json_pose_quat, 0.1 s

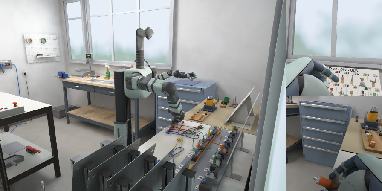R 324 9 11, -61 29 -73, 40 92 3, 14, tips 13 20 105, 13 57 106, 5 37 62, -8 34 55. L 449 383 319, 55 -72 -42, -81 -36 -45, 17, tips 13 -19 105, 13 -60 105, 6 -37 62, -8 -34 55. Base. Camera 588 -1508 632, -31 92 -25, 95 32 -1
{"right": {"position": [0.324, 0.009, 0.011], "rotation": [0.354, -0.184, -0.913, -0.090], "gripper": 0.014, "thumb": [0.013, 0.020, 0.105], "index": [0.013, 0.057, 0.106], "middle": [0.005, 0.037, 0.062], "ring": [-0.008, 0.034, 0.055]}, "left": {"position": [0.449, 0.383, 0.319], "rotation": [0.105, 0.635, -0.554, 0.529], "gripper": 0.017, "thumb": [0.013, -0.019, 0.105], "index": [0.013, -0.060, 0.105], "middle": [0.006, -0.037, 0.062], "ring": [-0.008, -0.034, 0.055]}, "base": [0.000, 0.000, 0.000]}

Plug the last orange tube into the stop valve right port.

{"right": {"position": [0.324, 0.009, 0.009], "rotation": [0.354, -0.184, -0.913, -0.089], "gripper": 0.011, "thumb": [0.012, 0.024, 0.105], "index": [0.012, 0.054, 0.106]}, "left": {"index": [0.013, -0.061, 0.105]}}
